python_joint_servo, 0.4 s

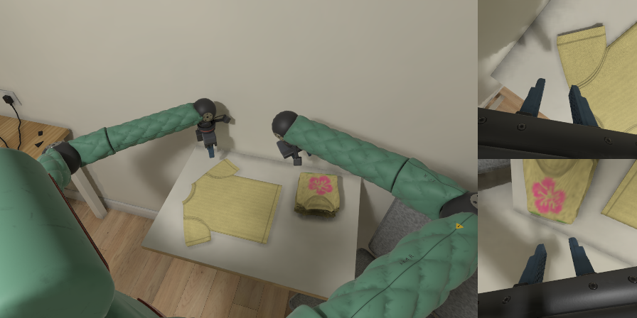R joints 89 39 -97 106 61 -86 32, 831 -159 204, 38 -21 -90, -53 75 -40, 36. L joints 61 39 -67 92 68 -94 -5, 840 214 86, 0 0 -100, -79 -61 0, 38. Torso joints 707. Base. Camera 47 -284 1017, 62 29 -73, 38 -92 -4
right.servo_j([1.556, 0.685, -1.700, 1.851, 1.060, -1.499, 0.564])
right.gripper.move(0.036)
left.servo_j([1.070, 0.680, -1.165, 1.598, 1.184, -1.644, -0.087])
left.gripper.move(0.038)
torso.move(0.707)
base.move(0.000, 0.000, 0.000)

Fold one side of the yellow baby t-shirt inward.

right.servo_j([1.524, 0.632, -1.734, 1.785, 1.159, -1.432, 0.270])
left.servo_j([1.082, 0.651, -1.190, 1.576, 1.178, -1.627, -0.229])
torso.move(0.705)
